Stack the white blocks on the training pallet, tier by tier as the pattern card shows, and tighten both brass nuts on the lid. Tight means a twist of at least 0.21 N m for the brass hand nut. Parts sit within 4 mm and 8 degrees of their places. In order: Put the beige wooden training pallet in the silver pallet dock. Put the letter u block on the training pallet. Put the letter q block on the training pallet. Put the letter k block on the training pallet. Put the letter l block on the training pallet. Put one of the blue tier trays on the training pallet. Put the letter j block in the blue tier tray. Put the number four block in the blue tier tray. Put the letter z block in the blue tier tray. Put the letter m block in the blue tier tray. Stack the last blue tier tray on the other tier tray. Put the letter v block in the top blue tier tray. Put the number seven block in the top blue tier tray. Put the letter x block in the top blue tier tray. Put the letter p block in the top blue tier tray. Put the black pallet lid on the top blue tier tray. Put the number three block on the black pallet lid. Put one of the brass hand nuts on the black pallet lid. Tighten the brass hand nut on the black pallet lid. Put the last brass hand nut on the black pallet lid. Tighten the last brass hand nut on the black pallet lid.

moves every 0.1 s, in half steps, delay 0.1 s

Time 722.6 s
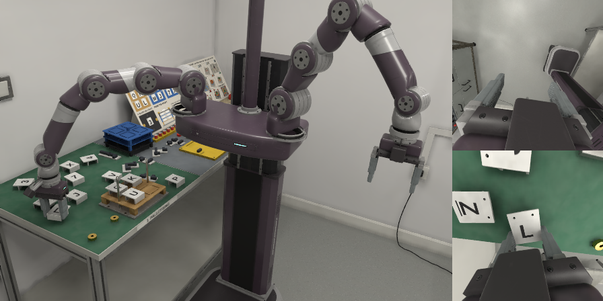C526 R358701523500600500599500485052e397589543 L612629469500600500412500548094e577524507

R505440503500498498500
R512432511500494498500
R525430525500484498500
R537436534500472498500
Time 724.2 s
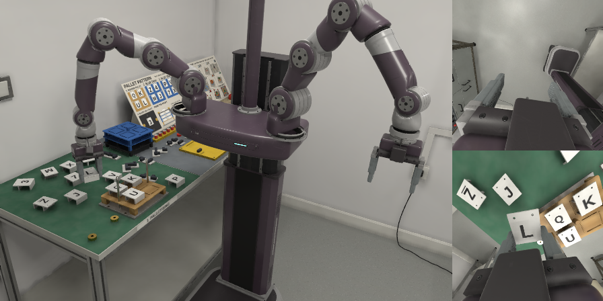C526 R385676547500600500580500560052e405552555 L612629469500600500412500548094e577525507

R547494535500464500500
R551494534500464498500
R559496536502466499500
R572496535500470500500
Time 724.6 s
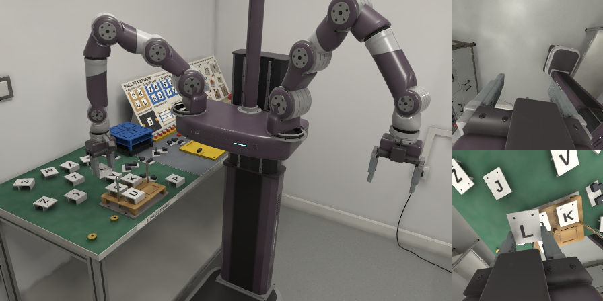C526 R397674555500600500558500581052e407548559 L612629469500600500412500548094e577525507

R588496528500480500500
R599496523500490498500e522496495
R603496518e533500490 Le500500500
R602500513e537510485 Le502496499
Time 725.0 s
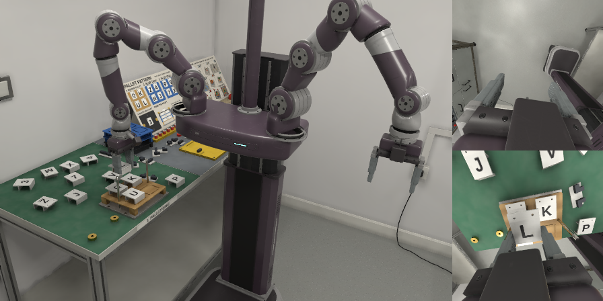C526 R413674560500600500548500588052e410547559 L612629469500600500412500548094e577525507

R592518513e522532477 Le503496497
R572538510
R540552506
R514556503
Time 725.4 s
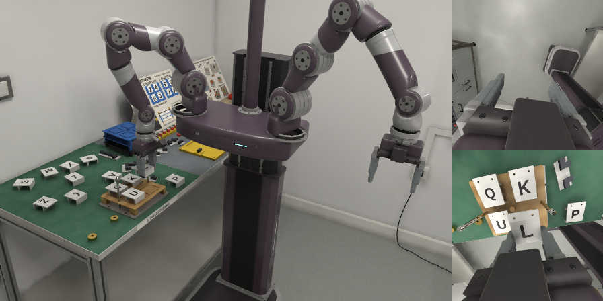C526 R433678562500600500547500588052e415554553 L612629469500600500412500548094e577525507

R501550502
R500538502
R500528500
R500520500
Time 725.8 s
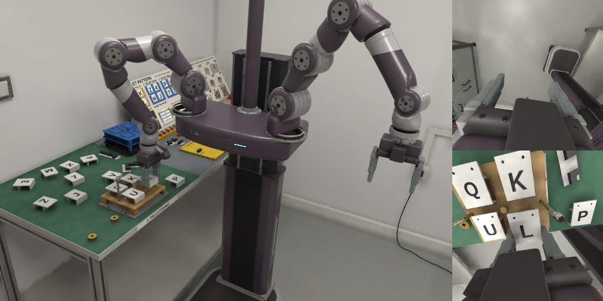C526 R434689563501600500548499588052e410569550 L612629469500600500412500548094e577525507

R500512502
R498506501
hold
R500500502
